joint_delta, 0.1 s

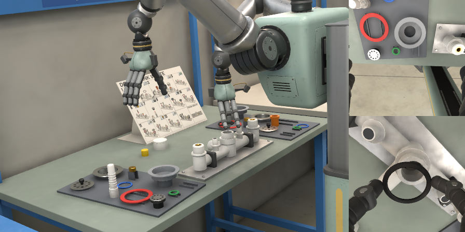R joints 111 12 -110 121 -67 10 58, 385 -16 145, 0 -1 -100, -76 65 -1, 57, tips 0 -38 145, 23 99 132, 0 37 147, -23 100 131. L joints -14 137 23 124 -62 38 -121, 422 330 315, 0 0 -100, 0 -100 0, 126, tips 0 76 145, 23 -74 147, 0 -74 147, -23 -74 147. Torso joints 781. Base. Camera -712 1384 641, 67 -69 -25, -73 -68 -9

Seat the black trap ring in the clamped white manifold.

R475484487492509472502498t500501499i500504497m500499500r500504496 L500501501500500501501500
